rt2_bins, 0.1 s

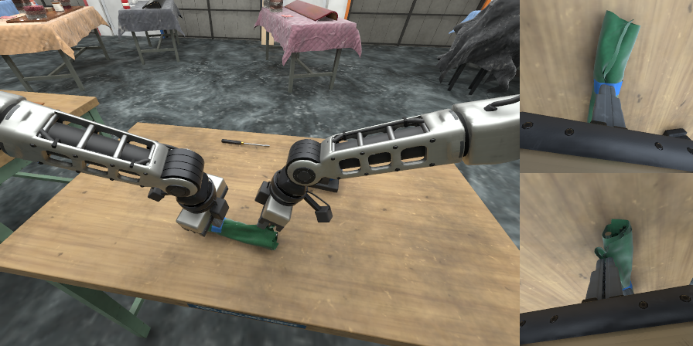R 421 10 895, 7 34 -94, -98 21 0, 1. L 420 118 891, 25 -9 -97, 92 -31 26, 0. Base. Camera 123 4 1325, 73 3 -68, 5 -100 0

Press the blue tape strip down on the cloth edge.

0 128 128 128 128 128 128 236 128 128 128 128 128 128 255 128 128 128
